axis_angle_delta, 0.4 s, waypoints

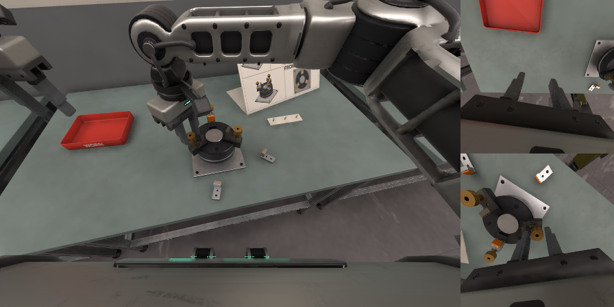R 376 103 998, -1 0 -100, -83 56 1, 30. L 371 371 1083, 0 0 -100, 0 -100 0, 50. Base. Head 0 55. Camera 112 0 1293, 57 0 -82, 0 -100 0

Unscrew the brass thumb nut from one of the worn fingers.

right position: 0.0 0.0 0.0; rotation: 0.00 0.08 1.00 0.1; gripper: 2.2
left position: 0.0 0.0 0.0; rotation: -0.27 -0.85 0.45 0.1
base: 0.0 0.0 0.0
